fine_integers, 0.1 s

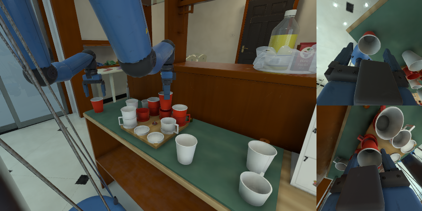R 540 1 162, 0 0 -100, -71 -71 0, 66. L 353 411 126, 0 0 -100, 71 -70 0, 92. Base. Camera -3 -444 393, 68 63 -38, 67 -74 -2
53981,134,16191,-29012,12029,32,6599,35330,41134,12627,-28975,-12118,-69,9180,0,0,0

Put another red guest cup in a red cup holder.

53947,11,15908,-28864,11820,-28,6574,35380,41173,12196,-28973,-12119,-74,9180,-5,8,2
